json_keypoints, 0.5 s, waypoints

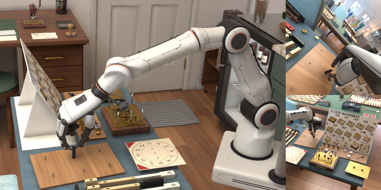R 636 438 66, 12 -7 -99, 75 66 4, 14, tips 21 41 177, 22 91 178, 9 62 106, -14 57 94, -30 56 85. Base. Camera 70 1614 913, 25 -86 -45, -95 -31 7
{"arm": {"points": [621.3, 446.9, 185.0, 623.2, 426.9, 65.5, 648.7, 449.5, 67.0], "thumb": [21.4, 41.3, 177.0], "index": [22.1, 91.4, 178.4], "middle": [9.0, 61.9, 105.7], "ring": [-13.7, 56.7, 94.2], "little": [-30.4, 55.5, 85.1]}, "base": [0.0, 0.0, 0.000]}

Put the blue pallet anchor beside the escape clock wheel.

{"arm": {"points": [621.1, 446.5, 176.7, 623.7, 427.2, 57.2, 648.1, 448.8, 58.6], "thumb": [21.3, 44.4, 177.0], "index": [21.9, 88.4, 178.4], "middle": [8.8, 61.9, 105.3], "ring": [-13.8, 56.6, 93.7], "little": [-30.1, 55.6, 85.1]}, "base": [-0.1, 0.1, 0.000]}
